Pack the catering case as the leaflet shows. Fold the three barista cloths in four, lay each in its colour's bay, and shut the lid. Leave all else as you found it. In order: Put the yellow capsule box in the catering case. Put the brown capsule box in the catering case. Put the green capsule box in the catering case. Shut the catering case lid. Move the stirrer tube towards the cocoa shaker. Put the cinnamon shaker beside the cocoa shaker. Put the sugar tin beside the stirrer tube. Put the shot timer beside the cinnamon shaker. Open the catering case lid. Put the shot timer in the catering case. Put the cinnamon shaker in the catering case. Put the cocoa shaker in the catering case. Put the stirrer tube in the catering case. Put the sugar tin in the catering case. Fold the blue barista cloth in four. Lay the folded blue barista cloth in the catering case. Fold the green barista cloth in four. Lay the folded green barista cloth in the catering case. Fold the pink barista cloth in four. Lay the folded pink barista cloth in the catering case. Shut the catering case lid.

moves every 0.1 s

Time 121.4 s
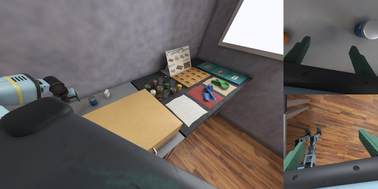C542 R638557272500600500590500456110e622502196 L374629368484595528588501548082e361546283 E526543

L530505533499508499500
L528511533499508499500
L528514534500508500504
L528516534500508500500
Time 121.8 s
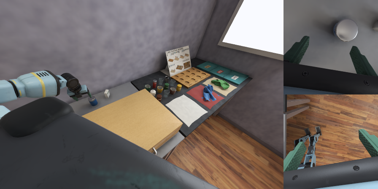C542 R638557272500600500590500456110e622502196 L386633381488595528592501538086e368551298 E526543

L526515532500507500500
L516509520500504500500
L505503506
hold
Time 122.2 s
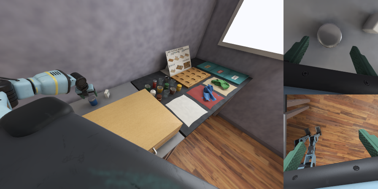C543 R638557272500600500590500456110e622502196 L393637389490595528595501532086e374555307 E526543

hold
L500500500
hold
hold
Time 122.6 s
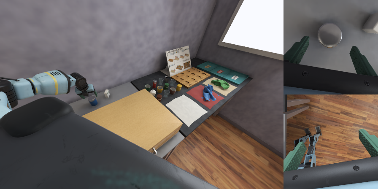C542 R638557272500600500590500456110e622502196 L393637389490595528595501532086e374555307 E526543

L500500501
hold
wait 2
L498512503500500499503
L497523506499500499497e510505511
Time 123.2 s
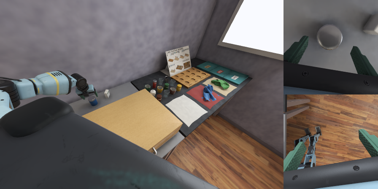C542 R638557272500600500590500456110e622502197 L392641391490596528595500532089e375556308 E526543

L497528507
L497526509500500500495
L496529507
L497525506
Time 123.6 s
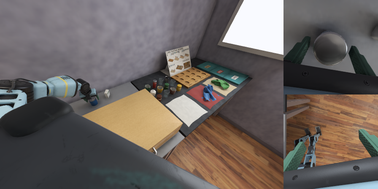C542 R638557272500600500590500456110e622502197 L391653394491596527595500532081e381560314 E526543

L498515503
hold
hold
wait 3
L500500500500500500460
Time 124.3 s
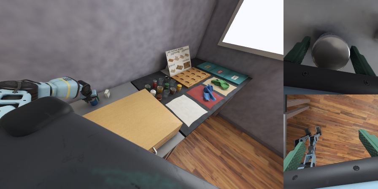C542 R638557272500600500590500456110e622502197 L391655395490596527595500532081e383562315 E526543

L500500500500500500460
L500500500500500500460
L500500500500500500460
L500500500500500500490
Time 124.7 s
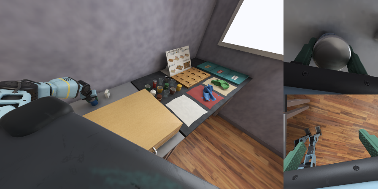C542 R638557272500600500590500456110e622502197 L391655395490596527595500532058e383562315 E526543

L500500500500500500490
L500500500500500500490
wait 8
L499478496
L497456492
L494451486500499499500
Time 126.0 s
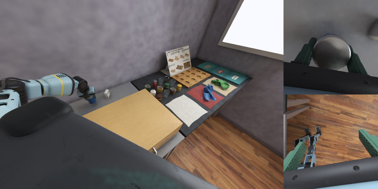C543 R638557272500600500590500456110e622502197 L390643392490596528595500532058e378558311 E526543

L491459480500498500500
L485470473500495500500
L480479465500493500500
L477485459500492500500
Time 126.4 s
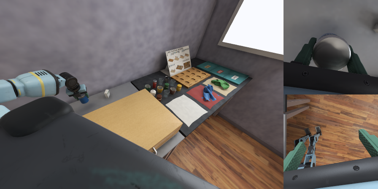C543 R638557272500600500590500456110e622502197 L384632381489596527592500539058e368551298 E526543

L477488456500492500500e480489460
L477489456500492500500e482490458
L477489456500492499500
L475487457500491499500
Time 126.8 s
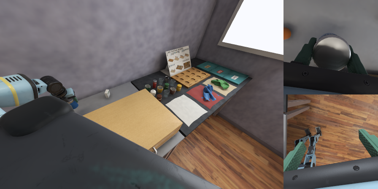C542 R639556273500600501590500456110e622502197 L374627363486595527587499550058e360546280 E526543

L474492455499491500500
L474493458500492500500
L473496458500491500500e497491460
L471500458499491500500e499493461
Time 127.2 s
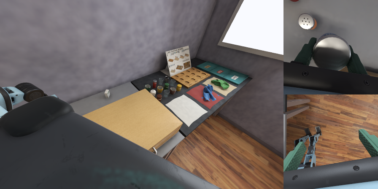C542 R639557272500600500590500456110e622502197 L360624341482595524578500562058e357541261 E526543

L471502459499491500500e501493463
L471502458500491500500e503492464
L471503457500491500500e505491464
L471503457500491500500e506492467
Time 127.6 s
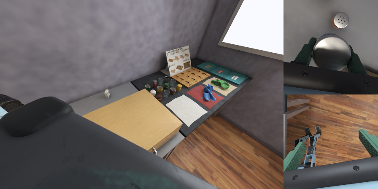C542 R638557272500600500590500456110e622502196 L347626322479596520569500573058e358537245 E526543

L471505459500491500500e506495470
L473513464500493500500e505500478
L476523470500496500500e503506487
L480532478500498501500e500512496
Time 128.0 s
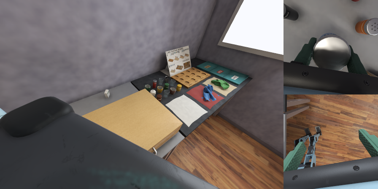C542 R638557272500600500590500456110e622502197 L336633307477596519562499578058e360537234 E526543

L485539485e497518504
L491544491e495523510
L496544495e495524513
L499527498e497515509
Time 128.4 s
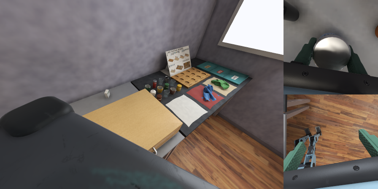C542 R639557272500600500590500456110e623502197 L332652304477595519562500579058e359546238 E526543

Le500505503
hold
hold
hold
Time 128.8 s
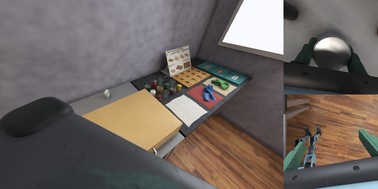C542 R638556272500600500590500456110e622502196 L332652303477595519562500579058e358547238 E526543

hold
L500501500
L500503501
L501504501
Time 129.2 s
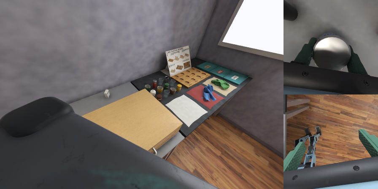C542 R638557272500600500590500456110e622502196 L332653303477595519562500579058e358548239 E526543

L501504500
L500504500
L500504500
L501504500
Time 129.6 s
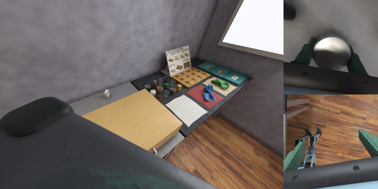C542 R638557272500600500590500456110e622502196 L332655304477595519562500579058e358549239 E526543

L500499500
hold
hold
hold
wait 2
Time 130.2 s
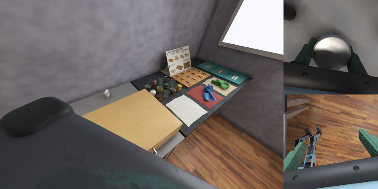C542 R638557272500600500590500456110e622502196 L332655304477595519562500579058e358549240 E526543

L500500500500500500517
hold
hold
hold
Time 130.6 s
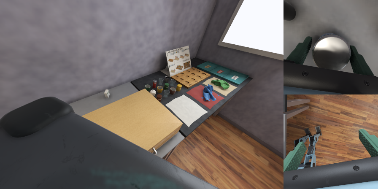C542 R638557272500600500590500456110e622502196 L332655304477595519562500579075e358549240 E526543

hold
hold
L506481496
L512463494500500500503
L515458499500501500500
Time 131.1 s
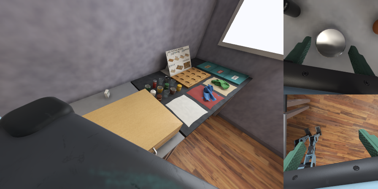C543 R638556272500600500590500456110e623502196 L335647302477595519562500579078e359543235 E526543

L516463508500502500493e504481490
L519470520500505500500e501489499
L521475530501506501492e499494509
L523478534501507501500e497496515
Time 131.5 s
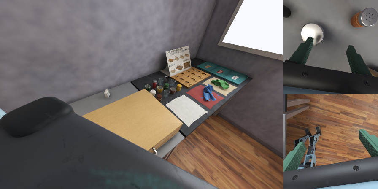C542 R638557272500600500590500456110e622502196 L343633310477595521567500575069e360537235 E526543

L524479534501507501500e497497517
L524479535501507501500e496499519
L523481536501507501496e496501522
L524485538502508501500e495504525
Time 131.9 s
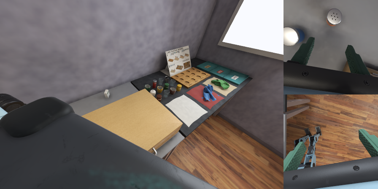C542 R638556272500600500590500456110e622502196 L353623325478594525574500567065e358537243 E526543

L526491539502509501500e496506528
L528495540503510501500e497508531
L530499539503511502496e498509534
L531500540503511501500e499509535
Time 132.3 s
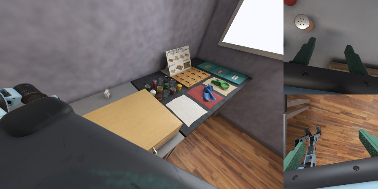C542 R638556272500600500590500456110e622502196 L367621345481593532585499553061e357540257 E526543

L531501541503511501500e502510537
L531501540503511501500e504510536
L531501538503511501497e505509535
L531501538503510501500e507509535
